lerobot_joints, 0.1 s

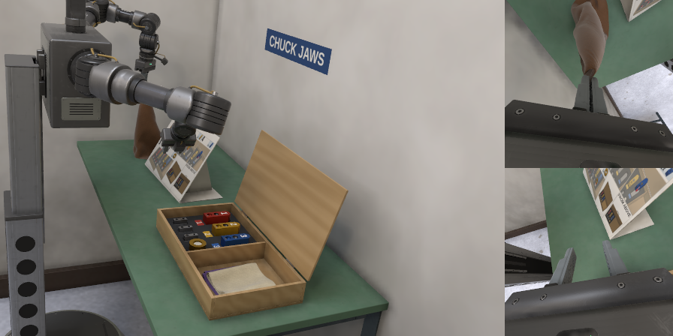R joints 87 54 -108 138 -32 -9 -105, 367 -124 265, 4 70 -71, 100 -6 0, 45. L joints 136 66 -141 103 -84 13 -103, 423 554 333, -7 7 -100, -67 -74 0, 2. Torso joints 923. Base. Camera -161 -1774 880, 43 83 -35, 90 -42 12
{"right_j1.pos": 86.6, "right_j2.pos": 54.3, "right_j3.pos": -107.7, "right_j4.pos": 138.4, "right_j5.pos": -32.2, "right_j6.pos": -9.0, "right_j7.pos": -104.8, "right_grip.pos": 41, "left_j1.pos": 136.0, "left_j2.pos": 65.9, "left_j3.pos": -141.3, "left_j4.pos": 102.7, "left_j5.pos": -83.7, "left_j6.pos": 13.5, "left_j7.pos": -103.0, "left_grip.pos": 2, "t1.pos": 923.0, "forward.pos": 0.0, "left.pos": 0.0, "turn_left.pos": 0.0}

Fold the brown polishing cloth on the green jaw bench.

{"right_j1.pos": 86.7, "right_j2.pos": 54.6, "right_j3.pos": -107.8, "right_j4.pos": 139.5, "right_j5.pos": -32.2, "right_j6.pos": -10.0, "right_j7.pos": -104.6, "right_grip.pos": 41, "left_j1.pos": 137.1, "left_j2.pos": 66.9, "left_j3.pos": -141.3, "left_j4.pos": 104.0, "left_j5.pos": -84.5, "left_j6.pos": 13.1, "left_j7.pos": -102.6, "left_grip.pos": 0, "t1.pos": 923.0, "forward.pos": -38.8, "left.pos": 0.0, "turn_left.pos": 0.0}
